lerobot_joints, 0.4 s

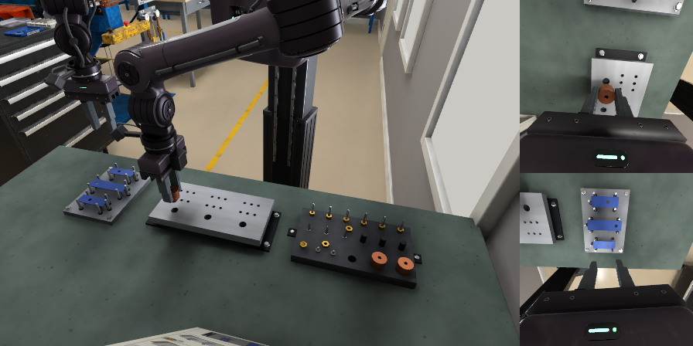R joints 119 62 -128 120 -74 5 124, 403 -284 183, 0 0 -100, 34 -94 0, 34. L joints 90 3 -109 82 -71 2 93, 449 -42 99, 0 0 -100, -97 -23 0, 30. Torso joints 832. Base. Camera 824 395 571, -69 -38 -61, -49 87 0
{"right_j1.pos": 119.1, "right_j2.pos": 62.3, "right_j3.pos": -127.6, "right_j4.pos": 120.2, "right_j5.pos": -73.7, "right_j6.pos": 5.5, "right_j7.pos": 124.5, "right_grip.pos": 31, "left_j1.pos": 89.8, "left_j2.pos": 2.8, "left_j3.pos": -108.8, "left_j4.pos": 82.1, "left_j5.pos": -71.5, "left_j6.pos": 2.2, "left_j7.pos": 92.8, "left_grip.pos": 27, "t1.pos": 831.7, "forward.pos": 0.0, "left.pos": 0.0, "turn_left.pos": 0.0}

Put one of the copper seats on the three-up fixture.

{"right_j1.pos": 119.1, "right_j2.pos": 62.4, "right_j3.pos": -127.6, "right_j4.pos": 120.2, "right_j5.pos": -73.7, "right_j6.pos": 5.5, "right_j7.pos": 124.5, "right_grip.pos": 31, "left_j1.pos": 88.4, "left_j2.pos": 1.4, "left_j3.pos": -109.5, "left_j4.pos": 79.9, "left_j5.pos": -70.5, "left_j6.pos": 1.6, "left_j7.pos": 92.1, "left_grip.pos": 0, "t1.pos": 831.7, "forward.pos": -0.1, "left.pos": 0.1, "turn_left.pos": 0.0}
